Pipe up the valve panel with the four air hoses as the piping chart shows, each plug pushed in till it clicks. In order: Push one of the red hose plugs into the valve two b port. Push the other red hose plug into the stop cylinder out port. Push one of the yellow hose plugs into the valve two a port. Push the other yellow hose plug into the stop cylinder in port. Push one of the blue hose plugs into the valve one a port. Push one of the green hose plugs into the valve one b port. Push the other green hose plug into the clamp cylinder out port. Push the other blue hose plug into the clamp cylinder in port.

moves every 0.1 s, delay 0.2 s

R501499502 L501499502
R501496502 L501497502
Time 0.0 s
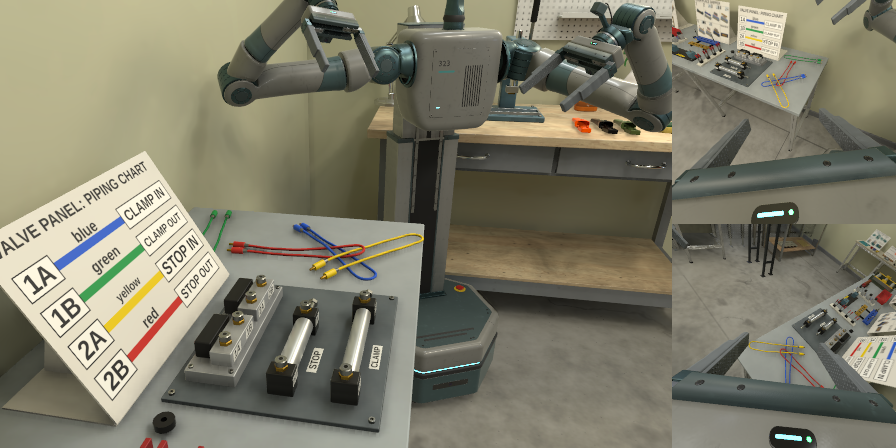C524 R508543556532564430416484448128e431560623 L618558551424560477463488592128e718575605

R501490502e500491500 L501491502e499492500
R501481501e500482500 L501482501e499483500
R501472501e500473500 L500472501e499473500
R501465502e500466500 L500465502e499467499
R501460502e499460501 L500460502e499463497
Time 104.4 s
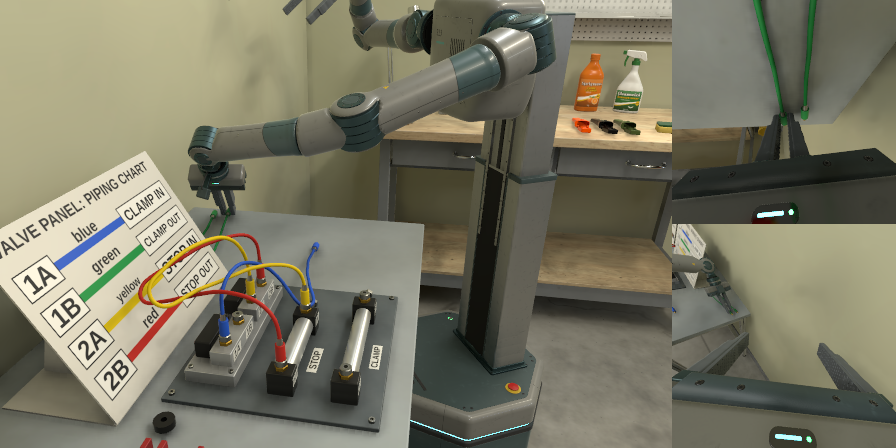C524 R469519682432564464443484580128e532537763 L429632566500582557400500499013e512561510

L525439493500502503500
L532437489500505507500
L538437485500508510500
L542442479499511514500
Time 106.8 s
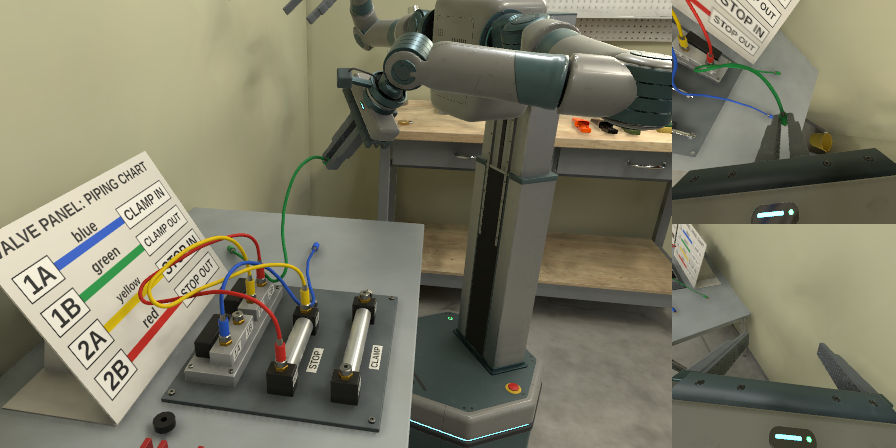C524 R469519682432564464443484580128e532537763 L498578486450574545476439575013e616533442

L525516431485512517500
L522519431484511517500
L518521430484511517500
L514524430483510517500
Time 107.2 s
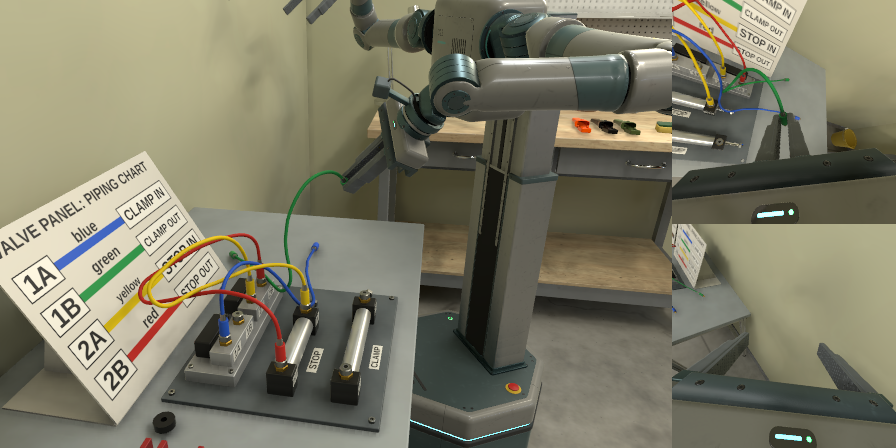C524 R469519682432564464443484580128e532537763 L506582465442571541497449586013e630529444

L508526430482510517500
L502529431481510517500
L494531433481510517500
L483532437480510517500
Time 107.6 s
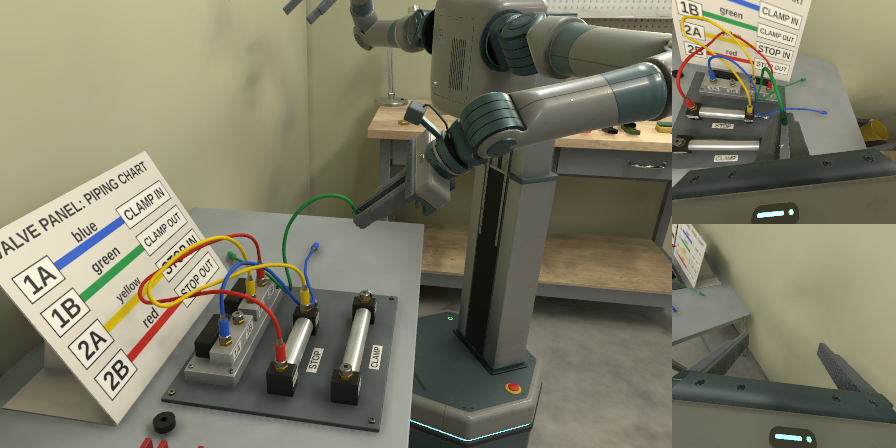C524 R469519682432564464443484580128e532537763 L509590443434566536516465593013e632528445

L472532442479510516500
L458531453481508514500
L447528465484506511500e444534495
L437523479489504508500e438531498
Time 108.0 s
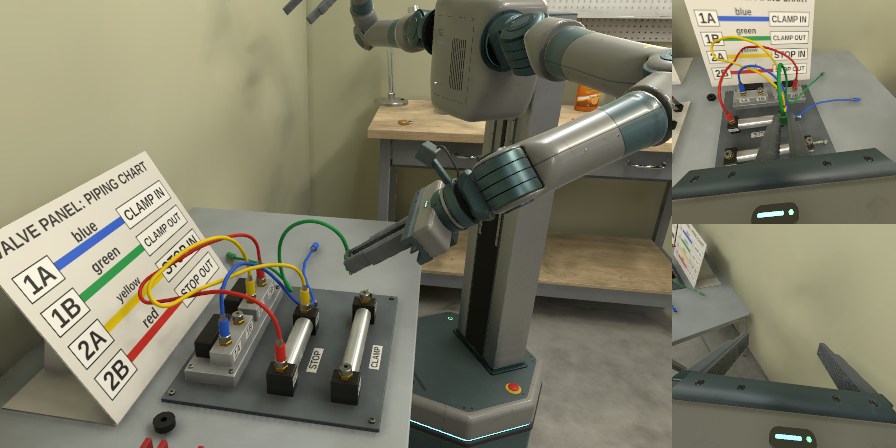C524 R469519682432564464443484580128e532537763 L502600424427560531530488595013e623536443

L431518492493502505500e434529501
L429513504e435525504
L431510513e437521506
L438507517
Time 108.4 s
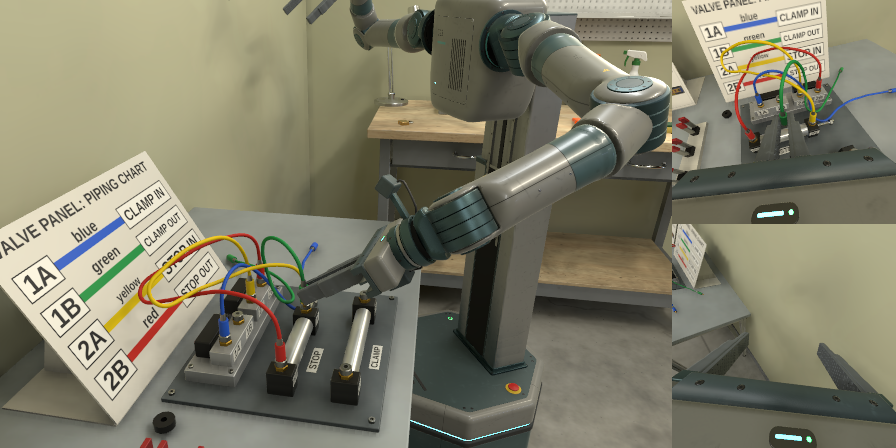C524 R469519682432564464443484580128e532537763 L482608419424558529534499594013e603545443

L448505518
L461503515
L472502512
L483501508
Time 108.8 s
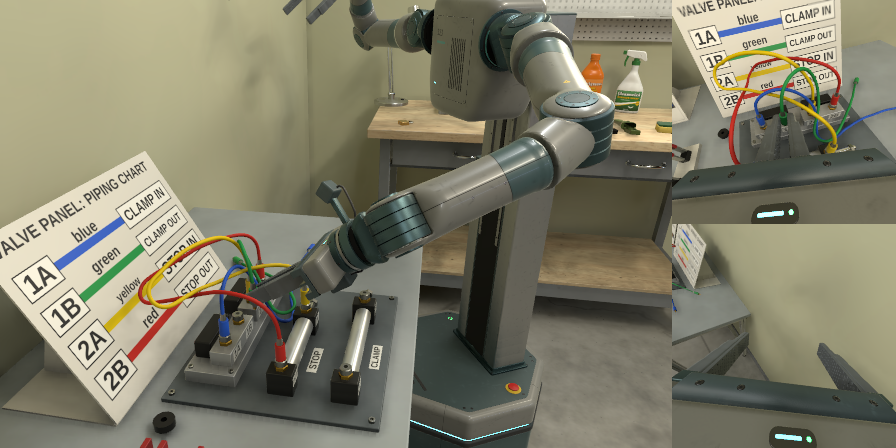C524 R469519682432564464443484580128e532537763 L464610424423558528534500594013e588550445

L491501505
hold
hold
hold
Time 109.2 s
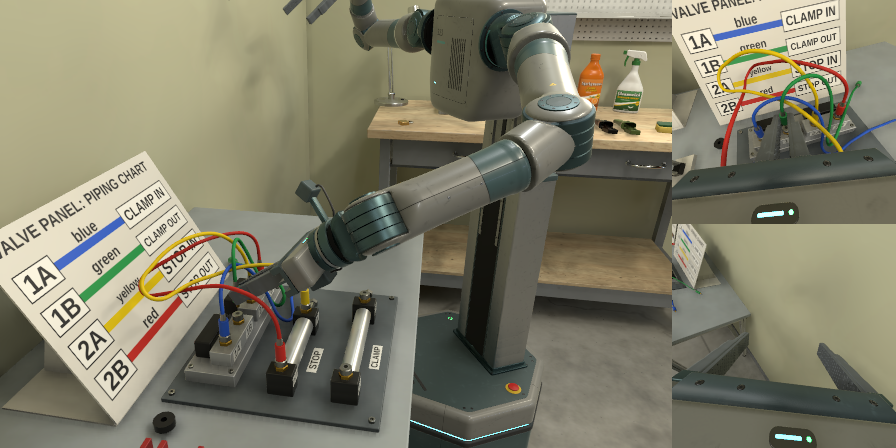C524 R469519682432564464443484580128e532537763 L460611426423558528534500594013e584551446

hold
hold
hold
hold
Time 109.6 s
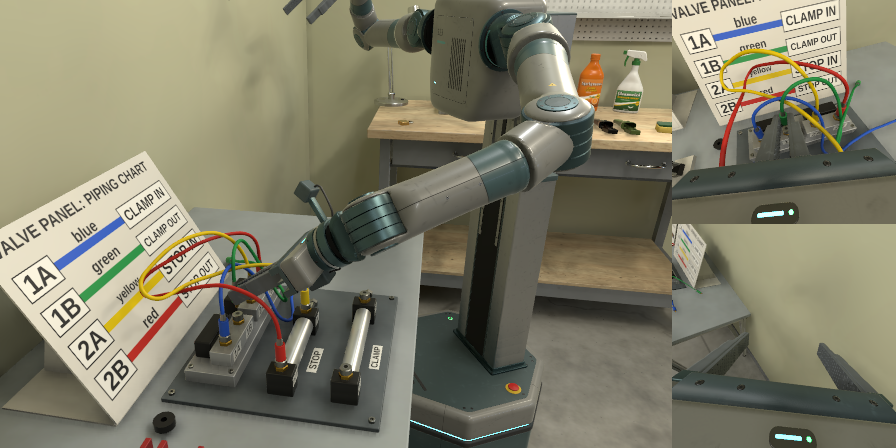C524 R469519682432564464443484580128e532537763 L460611426423558528534500594013e584551446

L500499502
hold
hold
hold
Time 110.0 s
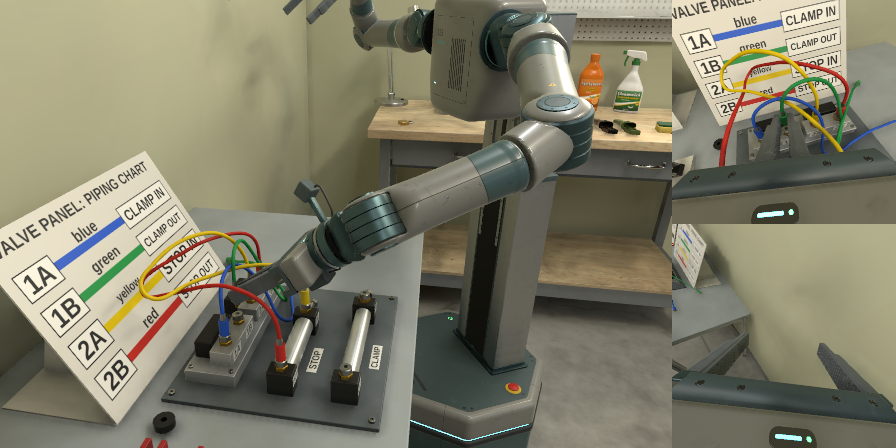C524 R469519682432564464443484580128e532537763 L459611426423558528534500594013e584551446

L500498501
hold
hold
L501499501
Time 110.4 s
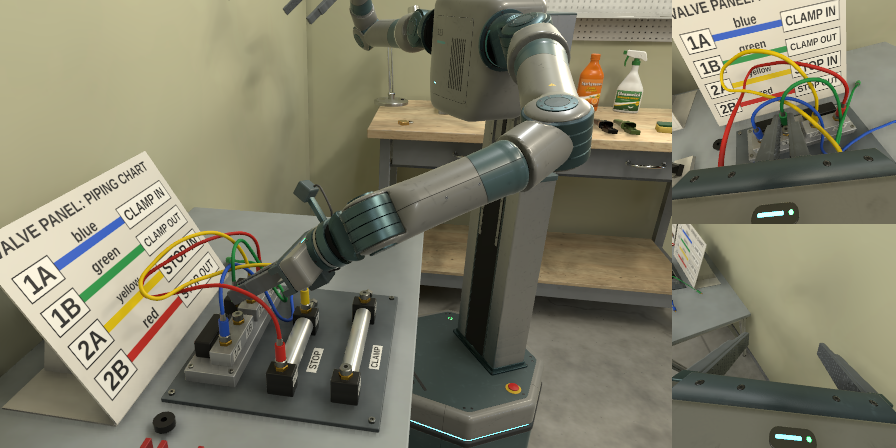C524 R469519682432564464443484580128e532537763 L459611426423558528534500594013e584551446

hold
hold
L502502500
L502505500500500501500
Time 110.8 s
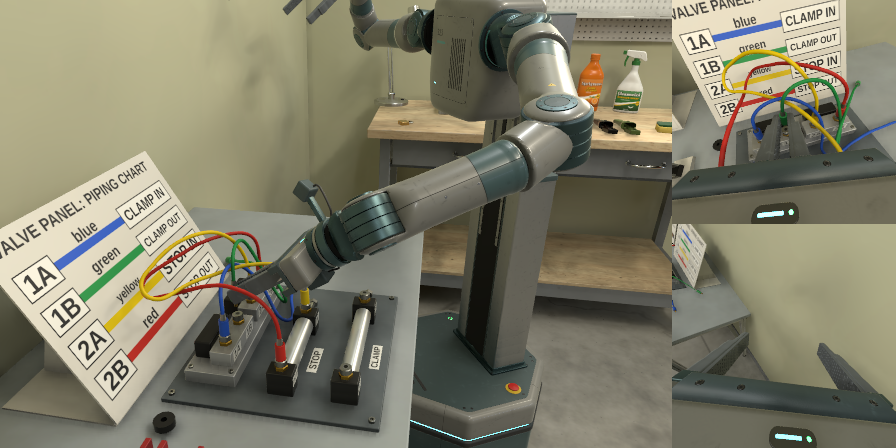C524 R469519682432564464443484580128e532537763 L459611426423558528534500594013e584551446

L501508500
L501509501
L501509501
L501508501
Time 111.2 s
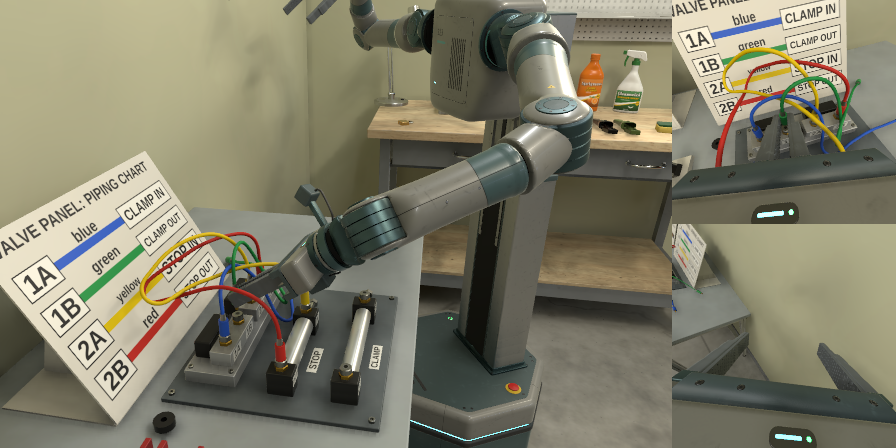C524 R469519682432564464443484580128e532537763 L459613426423557528534500594013e584552446

hold
hold
hold
hold
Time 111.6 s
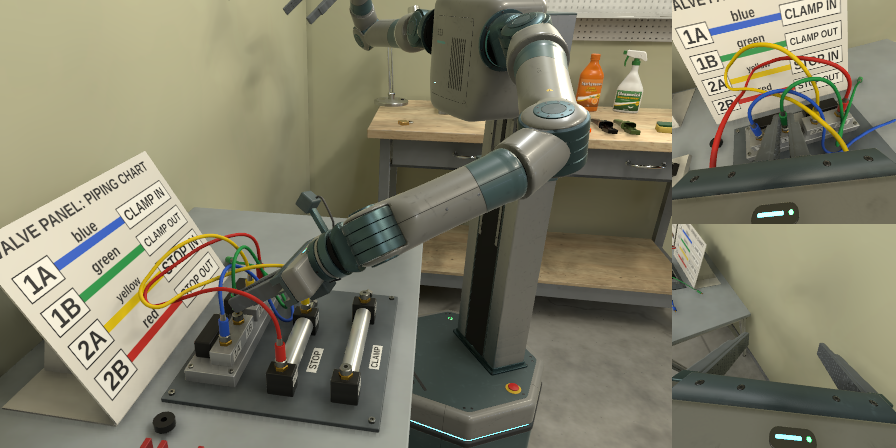C524 R469519682432564464443484580128e532537763 L459615426422557528534501594013e584553447

L501504501
L501505501
L501506501
hold
hold
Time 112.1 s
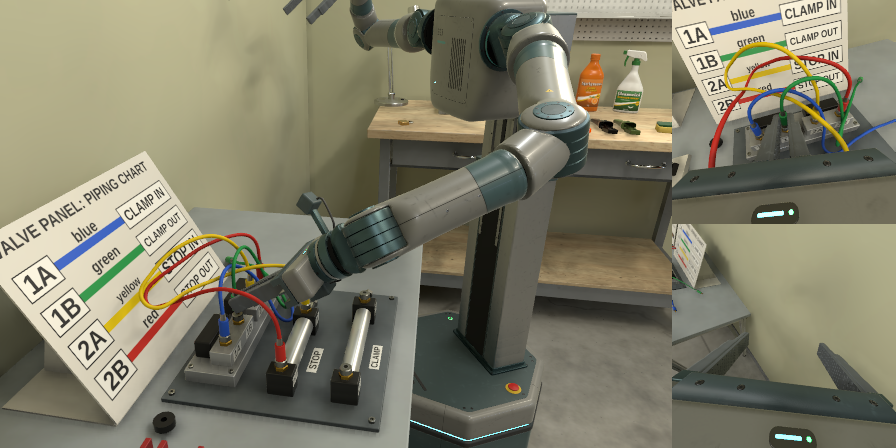C524 R469519682432564464443484580128e532537763 L459615426422556528534501594013e584554447

hold
hold
L501505501
L501508501500500498500
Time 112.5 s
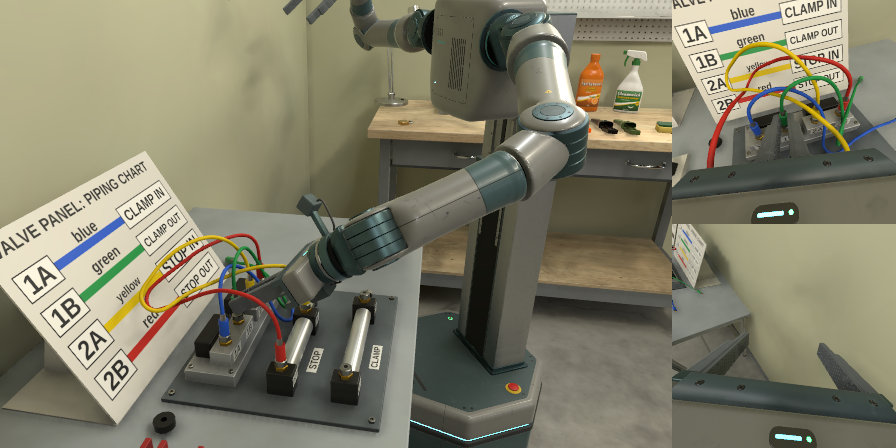C524 R469519682432564464443484580128e532537763 L459616426422556528534500594013e583554447

L501513502500500497500
L502518502499501496500
L502518502
hold
hold
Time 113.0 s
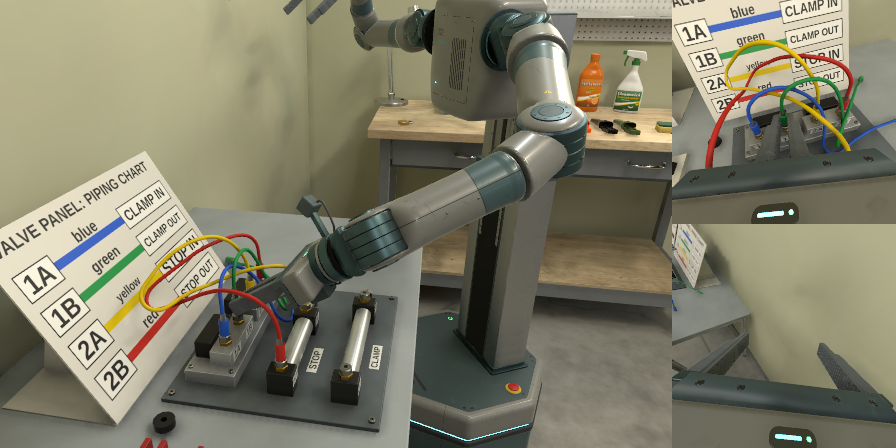C524 R470519682432563464443484580128e532537763 L460617426423557527534501594013e582555448

hold
L502507502
L502502502
L502501502
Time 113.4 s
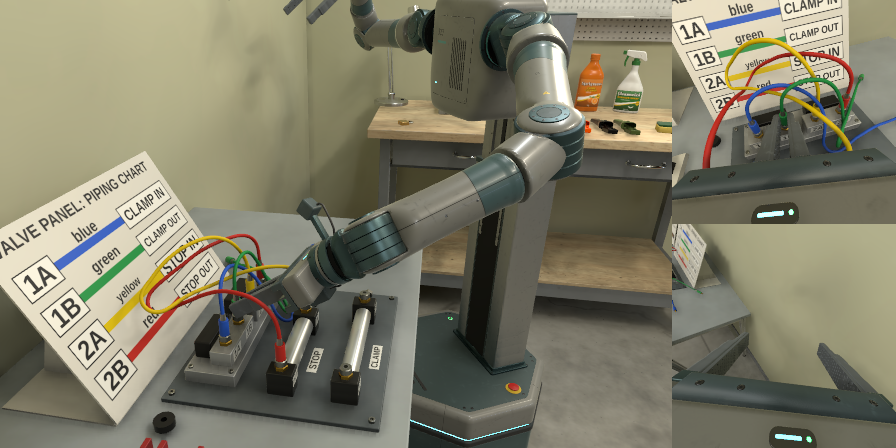C524 R470519682432564464443484580128e532537763 L460617426423557528534501594013e582555448

L502500502500500498515
hold
L501499502500500499500
hold
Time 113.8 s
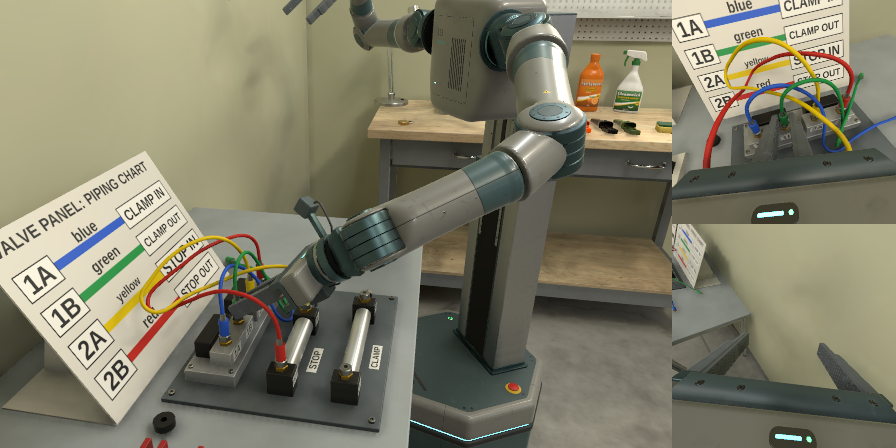C524 R469519682432564464443484580128e532537763 L460618427424559528534500594028e583554447

L502497501
L507494499
L513489496
L523482492
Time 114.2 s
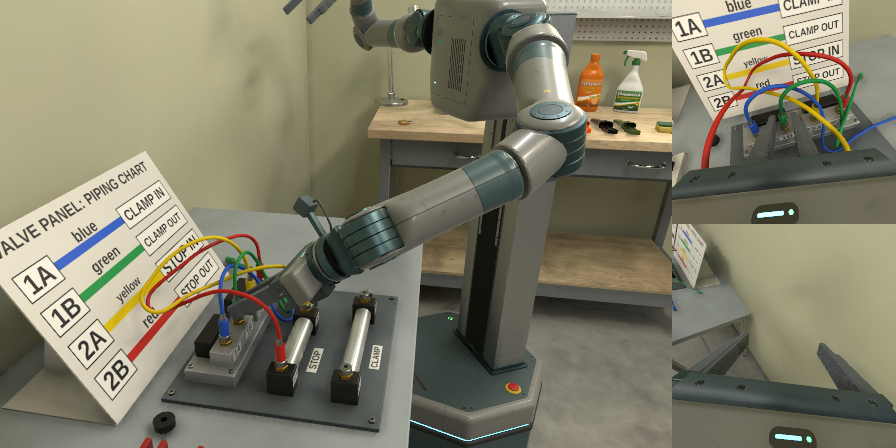C524 R469519682432564464443484580128e532537763 L460617427424559528534500594028e583553447

L532475489
L542467486
L548461485
L548454488499502500500
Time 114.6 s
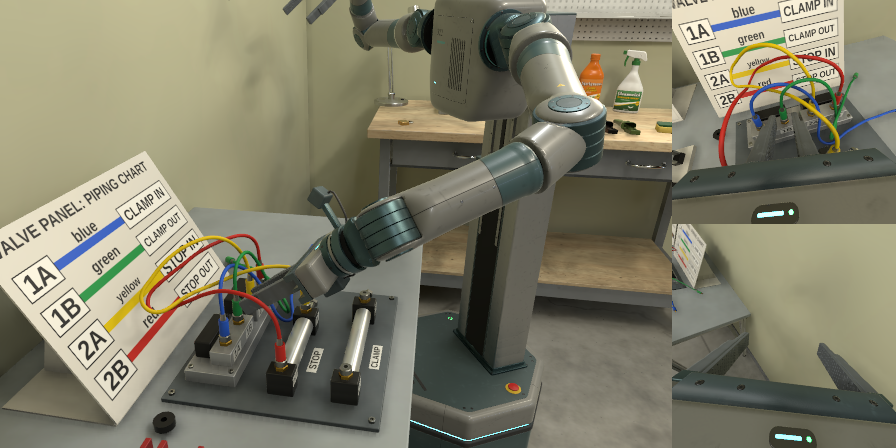C524 R469519682432564464443484580128e532537763 L468611423424559527534500594028e592549444

L543450496498504499500
L528450515495509497500
L513455534492514495500
L498465552491516494500
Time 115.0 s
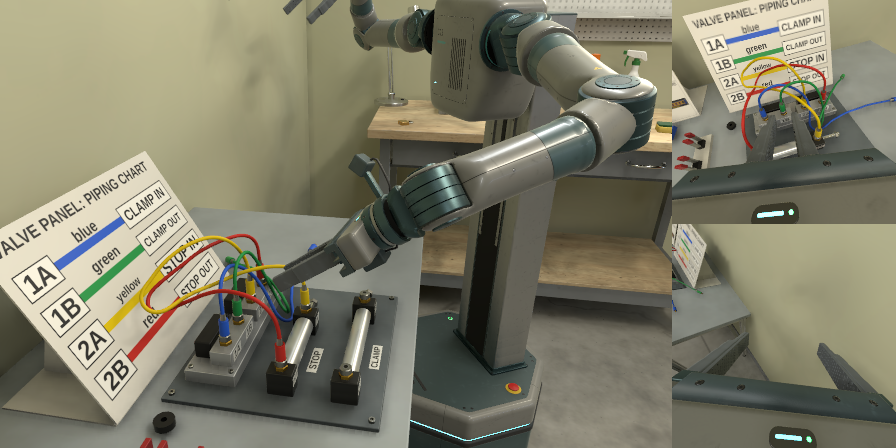C524 R470519682432564464443484580128e532537763 L482596421426560528537502593028e605540442

L488474561490516494500e490487499
L482484566491515495500e481491499
L478490567492514496500e476495500
L475497568494514496500e468497501
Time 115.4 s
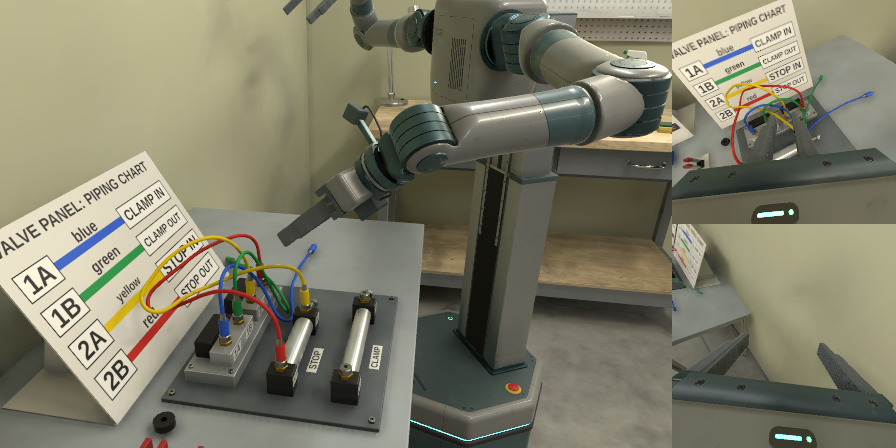C524 R469519682432564464443484580128e532537763 L479587438435568533552508585028e604536442

L474501567494513497500
L472506566495513497500
L471510565495512497500
L470515564495512497500
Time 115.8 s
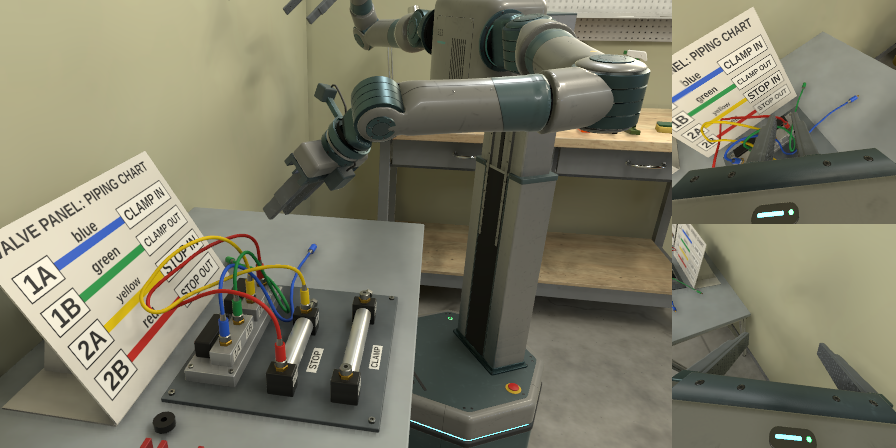C524 R469519682432564464443484580128e532537763 L471587459442573537564512576028e595535442

L470519563495512497500
L470524560495513497500
L470529557495513497500
L470535553495513497500e446512518
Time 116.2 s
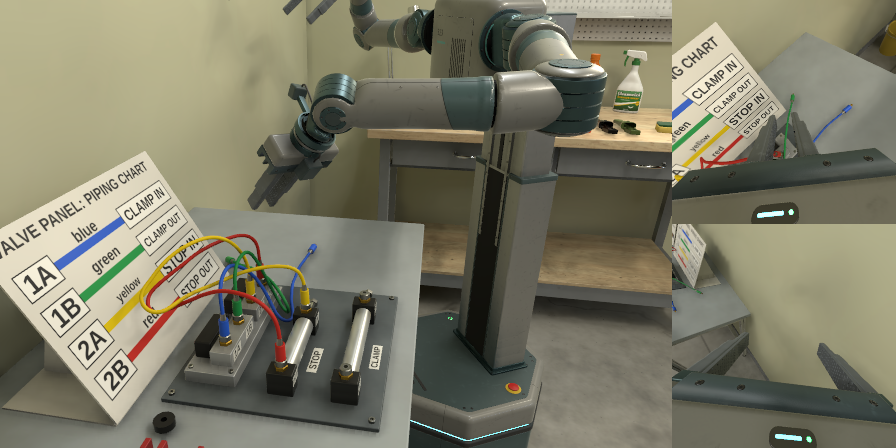C524 R469519682432564464443484580128e532537763 L462593478450577540574513566028e580538445

L471541549496513498500
L473547542496513498500
L475551534497512498500
L480550524
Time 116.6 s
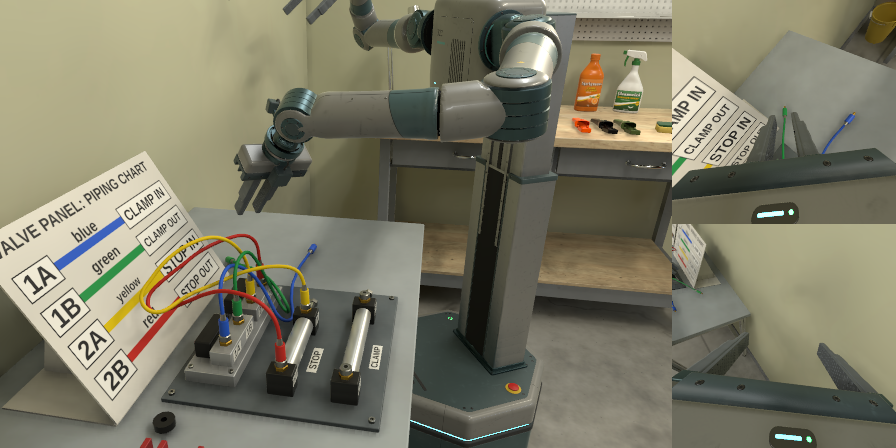C524 R469519682432564464443484580128e532537763 L452605494458580543583514554028e564542451

L485546514498505499500
L490536507499502500500
L494526502
L497516500
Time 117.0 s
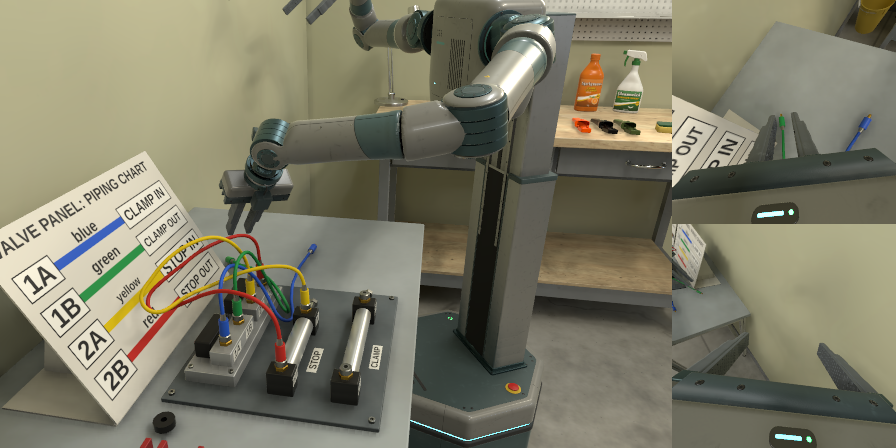C524 R469519682432564464443484580128e532537763 L446620500463582545587513548028e554550457

L499508499
L500504500
hold
hold
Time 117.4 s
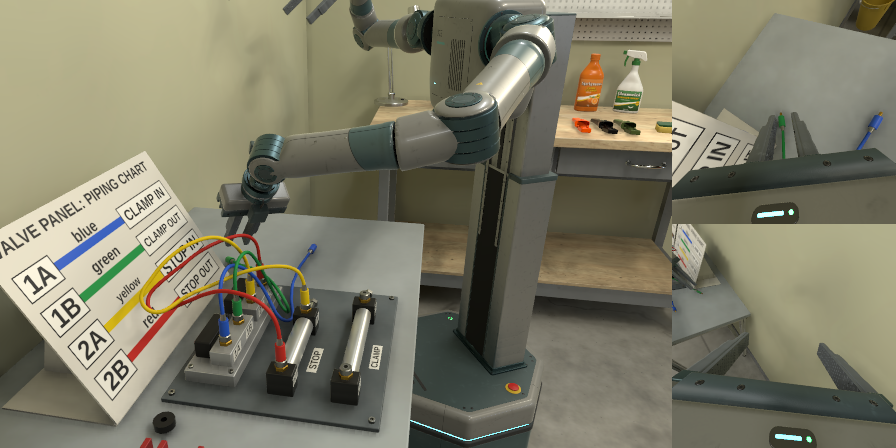C524 R469519682432564464443484580128e532537763 L445624500463582545587513547028e553552458

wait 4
L502499499
hold
hold
L498502499498500499500
L495506498496499498500
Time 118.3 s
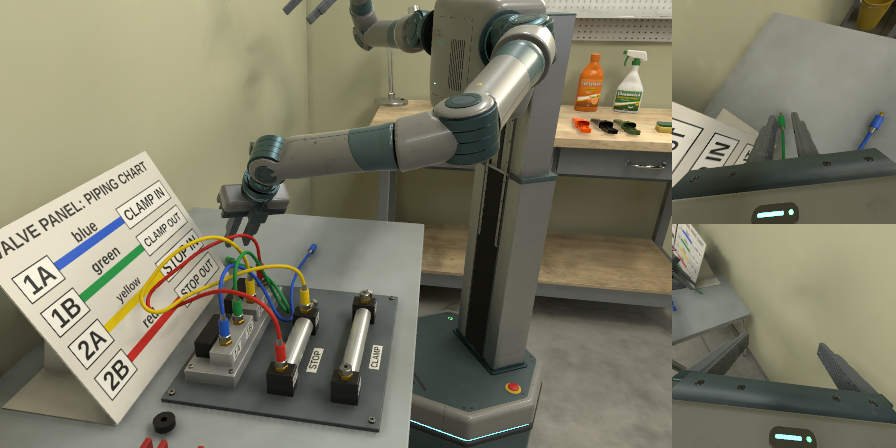C524 R469519682432564464443484580128e532537763 L445624500463582544587513548028e553552458

L492511498493498496500
L492516498491497495500
L493520500492497495500
L494522502
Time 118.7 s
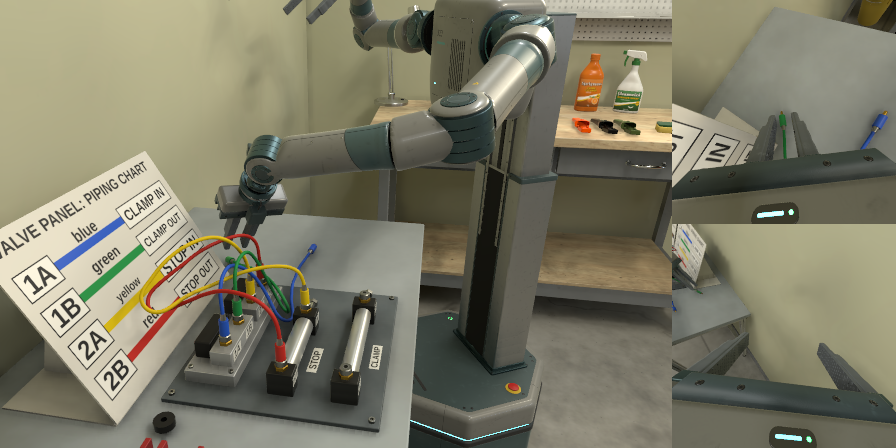C524 R469519682432564464443484580128e532537763 L444627500465584540587513548028e549552461

L496519502
L498515502
L499509501
hold
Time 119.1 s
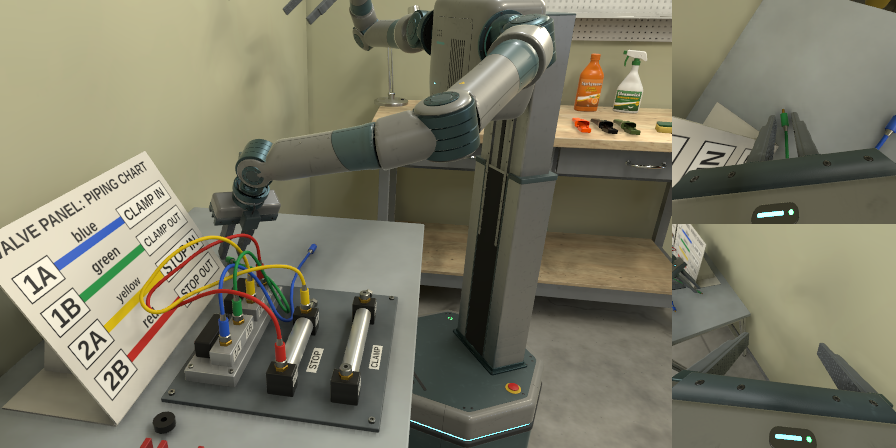C524 R469519682432564464443484580128e532537763 L442633500467588535586513549028e545553464

hold
hold
L501500500500500501472
hold
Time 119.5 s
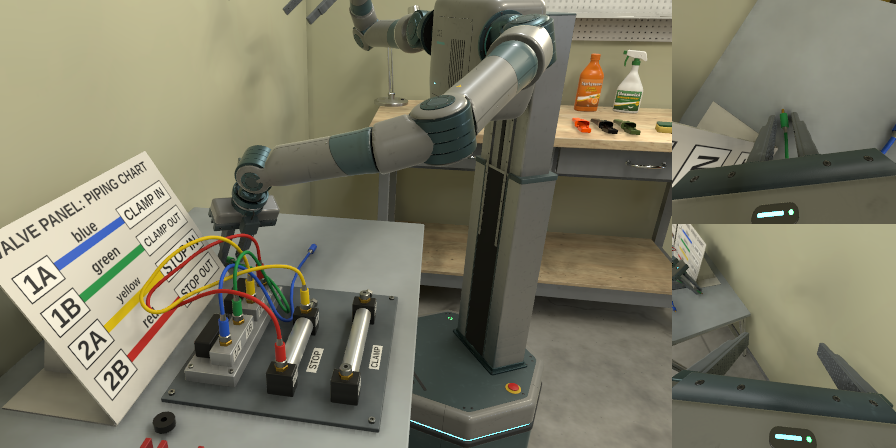C524 R469519682432564464443484580128e532537763 L441635501467588535586513549028e545554464

hold
hold
hold
hold
